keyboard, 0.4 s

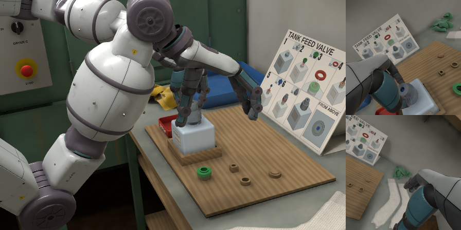R 57 408 855, 1 100 0, 98 -1 18, 119, tips 21 -13 152, 30 130 154, 6 130 155. L 13 557 1253, 0 100 -2, -96 -1 -29, 16, tips 22 -33 153, 23 -84 155, 9 -55 79. Base. Camera 732, -3 43 90, 100 7 0

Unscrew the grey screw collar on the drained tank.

L> a1 w1 q44 x15
